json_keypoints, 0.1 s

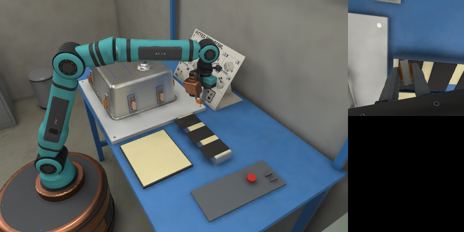R 645 -492 111, -11 -1 -99, 8 -100 0, 23. Base. Camera -126 -1105 794, 55 56 -63, 71 -70 0
{"arm": {"points": [658.7, -490.6, 230.7, 643.2, -470.6, 111.4, 646.8, -513.5, 111.5]}, "base": [0.0, 0.0, 0.000]}

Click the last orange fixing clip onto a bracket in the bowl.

{"arm": {"points": [687.6, -425.0, 237.5, 662.1, -419.7, 119.9, 666.2, -439.8, 119.9]}}
